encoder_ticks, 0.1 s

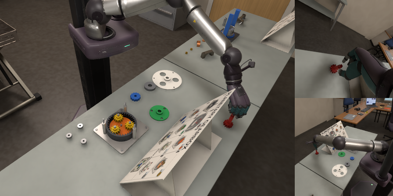R joints -58 75 -59 64 48 35 22, 687 301 866, 0 0 -100, 98 -17 0, 14, tips 15 26 124, 16 67 125, 6 43 74, -10 40 66, -21 39 59. Torso joints 690. Base. Camera 941 -363 1518, -56 43 -71, 56 83 7
1394,2907,1379,2772,2595,2443,2296,14,15,26,124,16,67,125,6,43,74,-10,40,66,-21,39,59,690,0,0,2048

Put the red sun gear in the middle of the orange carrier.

1396,2915,1383,2769,2597,2435,2299,18,15,23,125,15,70,126,6,43,74,-10,40,66,-21,39,60,690,0,0,2048
